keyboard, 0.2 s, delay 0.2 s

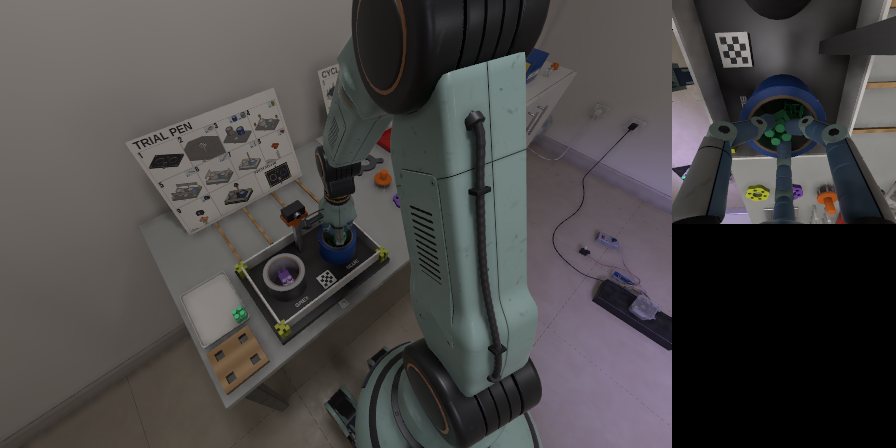R 3 612 426, 0 100 2, -12 -2 99, 18, tips 0 -20 146, 9 5 144, -18 11 146. Base. Camera 710, 0 80 60, 100 0 0

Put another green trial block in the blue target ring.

> x15 thumb 0 -2 0 middle -2 2 1
